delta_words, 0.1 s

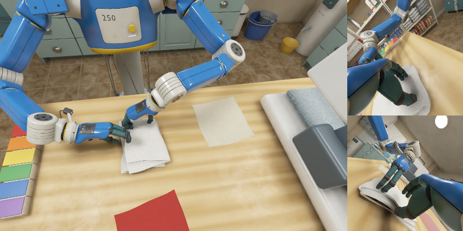R -141 578 247, 55 83 1, 83 -55 2, 40, tips 16 19 125, 21 74 125, 4 75 125. L -86 599 324, 0 100 0, 97 0 24, 52, tips 15 -13 124, 21 -80 125, 4 -80 125. Base. Camera 1532, 6 85 52, 100 -7 0

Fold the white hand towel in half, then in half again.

R right 8 down 9 away 13 cw 2 tipright 1 open 1t500500500i500500500m500500500 L right 1 down 2 tipaway 0 close 1t499499500i500501500m500500500 B500500500
